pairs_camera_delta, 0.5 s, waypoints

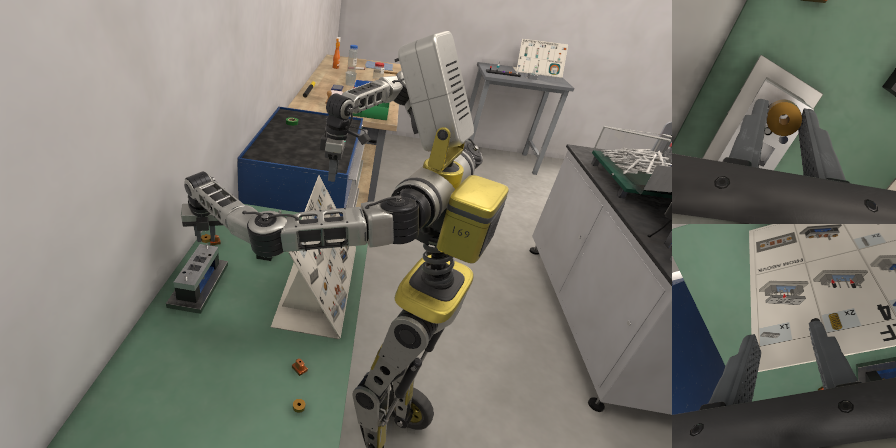R -9 -154 1338, -9 83 55, -14 53 -83, 44. L -386 39 1304, -13 67 73, 98 -3 21, 28. Base. Camera 910, 9 -83 -55

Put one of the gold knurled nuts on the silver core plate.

L: position x=+0 y=+5 z=+3 grip=-28 | base forward=+0 left=+0 turn_left=+0.0
